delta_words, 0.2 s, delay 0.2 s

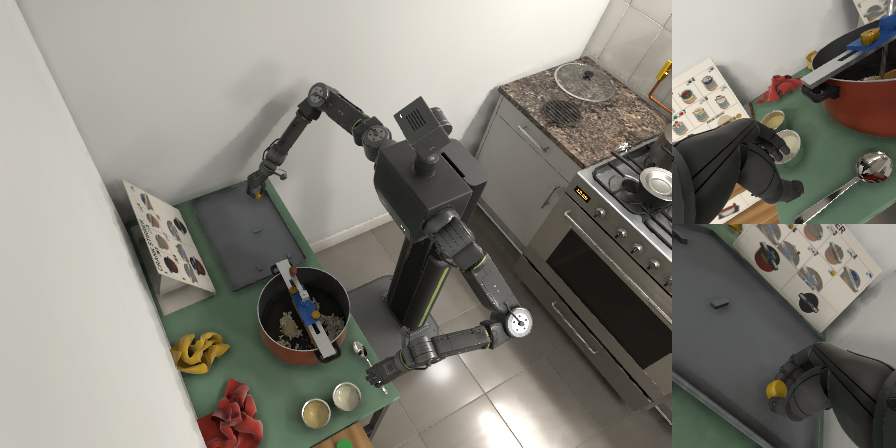R -222 1587 1289, -1 100 0, -88 -1 -48, 16, tips 13 24 104, 19 54 105, 5 52 105, -8 35 48, -18 35 43. L 220 1497 536, -11 97 21, 88 0 48, 35, tips 13 -15 105, 18 -63 105, 3 -63 105, -10 -64 102, -24 -66 92. Base. Camera 1620, 5 81 59, 100 -6 0

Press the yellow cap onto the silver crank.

R right 13 up 60 near 46 ccw 2 tipright 1 close 15t500512497i499494498m500495498r500501499l500499500 L right 1 open 1t500500499i500500500m500500500r500500500l500500500 B500500500
